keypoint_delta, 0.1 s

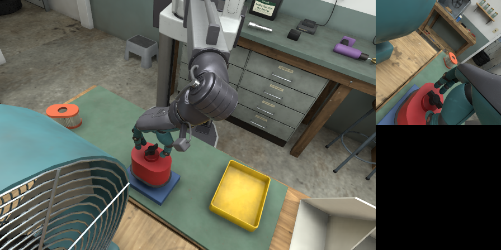R -29 451 352, 0 100 0, -91 0 41, 46, tips 15 18 122, 24 80 123, 6 76 123, -9 32 78, -18 32 70. Camera 610, 9 71 70, 99 -13 0

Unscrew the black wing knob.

R500500500496500502504500498t500500500i500498500m500495500r500500499l500500500
